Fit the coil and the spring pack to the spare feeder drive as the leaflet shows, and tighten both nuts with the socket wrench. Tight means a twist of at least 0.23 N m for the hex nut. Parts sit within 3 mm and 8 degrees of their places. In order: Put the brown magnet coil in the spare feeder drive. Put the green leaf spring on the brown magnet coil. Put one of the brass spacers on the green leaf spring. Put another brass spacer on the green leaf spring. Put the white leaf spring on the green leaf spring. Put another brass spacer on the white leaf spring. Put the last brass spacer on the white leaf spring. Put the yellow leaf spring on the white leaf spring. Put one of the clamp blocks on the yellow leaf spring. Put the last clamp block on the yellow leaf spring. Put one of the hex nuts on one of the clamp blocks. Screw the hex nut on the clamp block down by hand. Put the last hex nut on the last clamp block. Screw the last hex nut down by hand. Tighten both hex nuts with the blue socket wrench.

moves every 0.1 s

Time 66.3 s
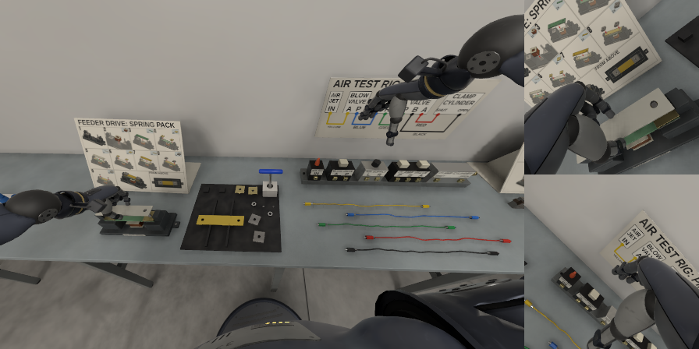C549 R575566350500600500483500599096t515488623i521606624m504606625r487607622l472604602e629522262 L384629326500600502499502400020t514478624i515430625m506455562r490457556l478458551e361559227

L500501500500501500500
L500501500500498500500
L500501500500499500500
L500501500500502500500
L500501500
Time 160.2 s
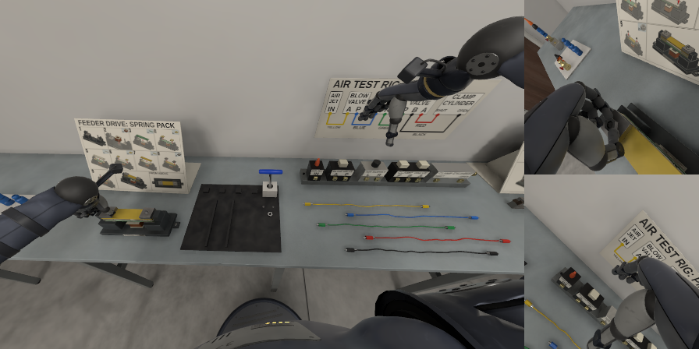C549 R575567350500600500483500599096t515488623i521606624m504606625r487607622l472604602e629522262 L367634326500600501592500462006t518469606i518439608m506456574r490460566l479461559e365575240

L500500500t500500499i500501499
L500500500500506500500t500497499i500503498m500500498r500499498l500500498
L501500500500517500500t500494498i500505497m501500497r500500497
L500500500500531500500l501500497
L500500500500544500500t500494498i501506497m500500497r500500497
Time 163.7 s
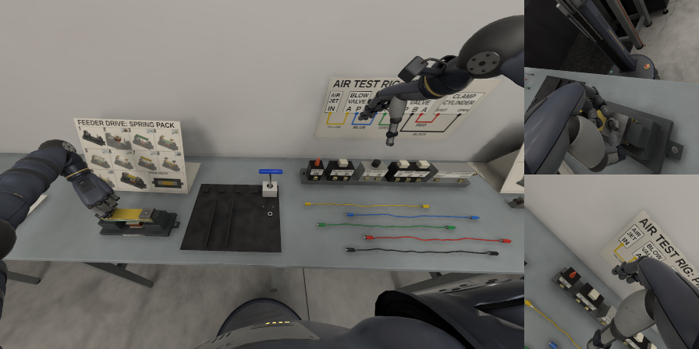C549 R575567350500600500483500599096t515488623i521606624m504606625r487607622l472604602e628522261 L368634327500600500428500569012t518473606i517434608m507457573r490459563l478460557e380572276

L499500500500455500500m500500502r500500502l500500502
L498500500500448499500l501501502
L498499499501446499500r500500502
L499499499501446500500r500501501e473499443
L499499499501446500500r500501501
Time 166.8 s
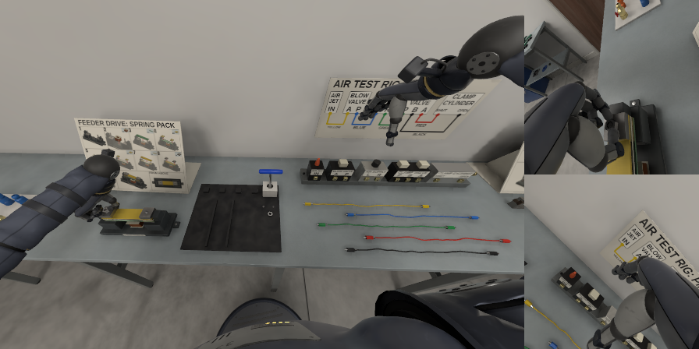C549 R575567350500600500483500599096t515488623i521606624m504606625r487607622l472604602e629522262 L367634326500600500594500535005t518468606i518440607m507457572r490460564l479461558e373584256

L501500500500510500500t500495498i501507498m500500497r500500497l501499497
L500500500500522500500m500500497r500500497
L499500500500536500500i501507497m500500497l500500498e484484473
L499500500500548500500m500500497r500500497l500500498
L499500500500554500500
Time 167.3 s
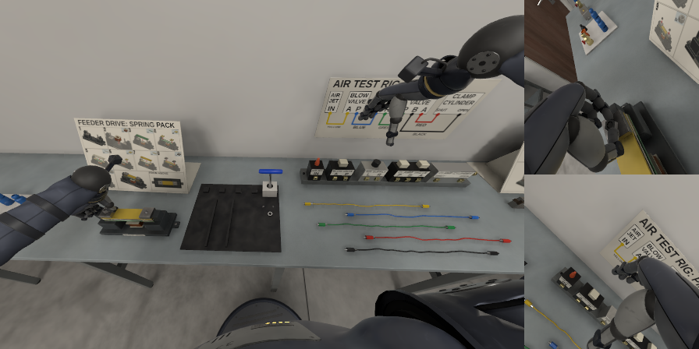C549 R575566350500600500483500599096t515488623i521606624m504606625r487607622l472604602e628522262 L367634326500600500599500486004t518468606i518440608m507457568r490460560l479461554e366578246

L499500500500555500500m500500497r500499497l500499498
L500500501500555500500
L500500501500554500500
L500500501501547500500m500499498r500499499l500499499
L500500500501539499500
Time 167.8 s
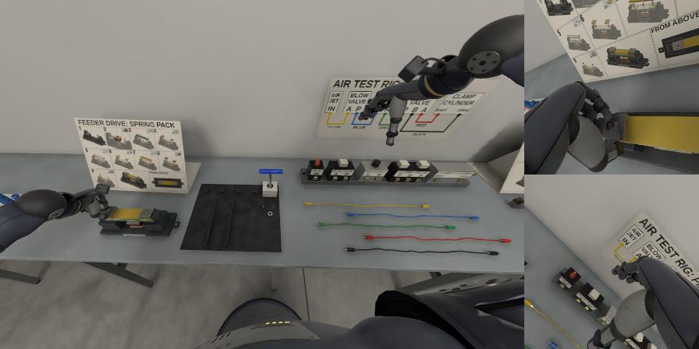C549 R575566350500600500483500599096t515488623i521606624m504606625r487607622l472604602e629522262 L367634327500600500544500410004t518468606i518440608m507456564r490459557l479459552e361566228

L500500500500535499500
L500500501500534500500m500499499r499499499l500499499
L500500501501533500500
L499500501501532500500
L499501501500533501500
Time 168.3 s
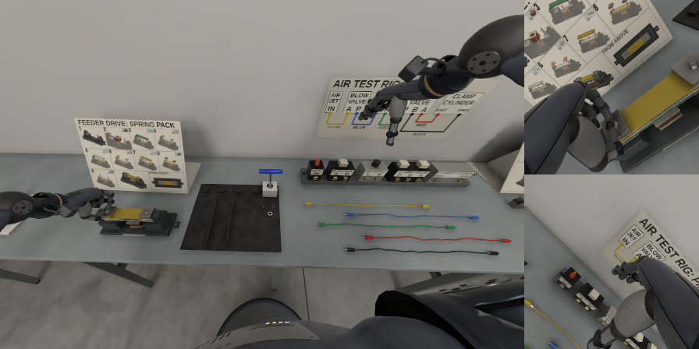C549 R575566350500600500483500599096t515488623i521606624m504606625r487607622l472604602e629522262 L367634327500600500488500401005t518468606i518440608m507455563r490458556l478458551e361564227

L500501501500536501500
L500500501500539500500e503511523
L500501501500543500500
L500501501500549500500
L500501501500554500500
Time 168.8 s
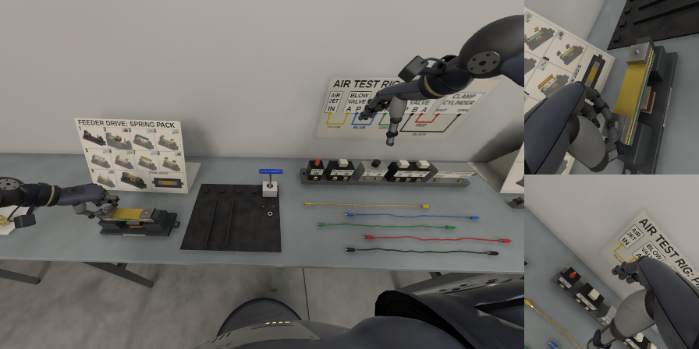C549 R575566350500600500483500599096t515488623i521606624m504606625r487607622l472604602e629522262 L367634327500600501420500441005t519468606i518440608m507455563r490458556l478458551e364572241

L501501501499555500500
L501501501499549500500t500498499i501504499
L501500500499539501500t499500500i500501500
L500500500499525501500t500502500i500498500
L500500500499511501500t499503500i499497500
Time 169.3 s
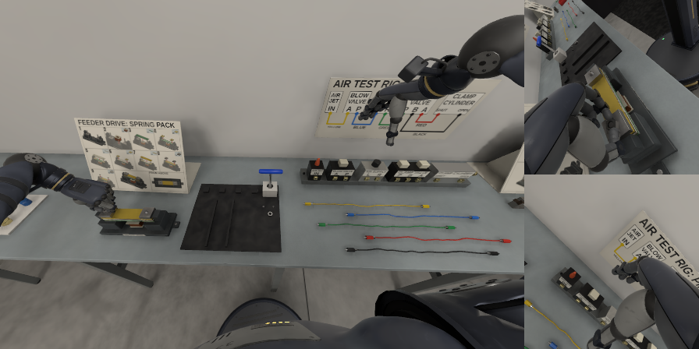C549 R575566350500600500483500599096t515488623i521606624m504606625r487607622l472604602e628522262 L368634327501600502401500514006t519468606i518439608m507455563r490458556l478458551e372575263

L500500500t499505501i499496499
L500500499499501500500t499504500i499495500m500501503r500501502l500501501
Lt499502500m500501506r501503503l501502505
Li500498500r500501506l500501503
Lm500500506r500501504l501502506
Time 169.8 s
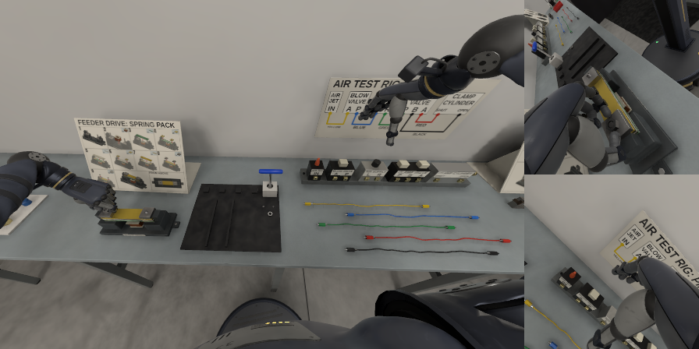C549 R575566350500600500483500599096t515488623i521606624m504606625r487607622l472604602e629522262 L368634327501600501401500517013t518473607i517433608m507456567r490460558l478460554e373575264

L500500500500499501500m500500505r500500503
L500500500500493500500m500501505r500500502
L499500500500482500500r500500502l500500502e491498483
L499500500500469500500r500500502
L498500499500455500500r500500502
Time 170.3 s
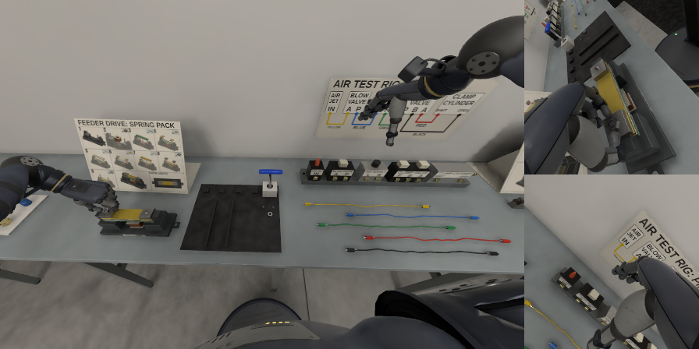C549 R575567350500600500483500599096t515488623i521606624m504606625r487607622l472604602e629522261 L368634327499600500400499492013t518473607i517433608m507457574r490460564l478461559e370575257

L499500499500447499500r500500502
L499499499501444499500
L500499499501448500500e487478451
L500499499501454500500
L500499500501459500500
